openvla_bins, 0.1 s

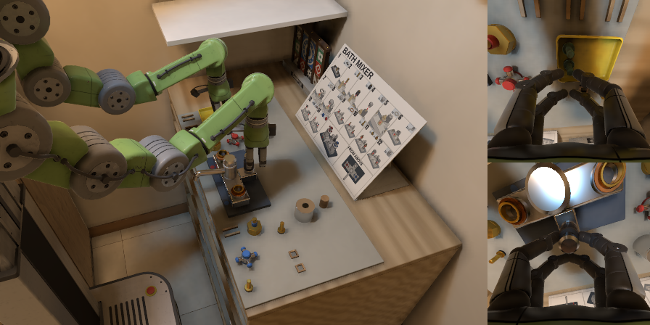R 34 -5 1122, 0 69 72, -4 -72 69, 23, tips 19 -19 145, 18 20 146, -18 4 140, -18 -5 140. L -75 -172 1322, 6 60 80, -33 -74 58, 12, tips 19 13 146, 18 -15 147, -18 -8 146, -18 9 146. Base. Camera 896, 0 -69 -72

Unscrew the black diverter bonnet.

127 126 129 127 98 96 17 128 125 130 128 133 131 128 133 131 128 124 130 130 123 121 126 128 128 53 128 130 129 128 127 129 128 126 129 128 131 129 128 128 128
